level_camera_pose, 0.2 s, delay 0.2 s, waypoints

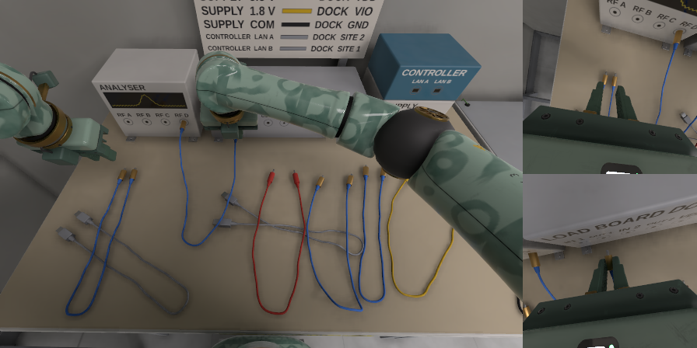R -63 410 425, 0 92 40, 100 -1 1, 11. L -325 371 324, 0 92 39, 100 0 0, 23. Base. Head 0 54. Camera 473, 0 80 59, 100 0 0
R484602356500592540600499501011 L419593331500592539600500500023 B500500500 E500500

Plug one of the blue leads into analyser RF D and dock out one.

R484603356500592540600500501000 L417593330500593538600501500023 E500499
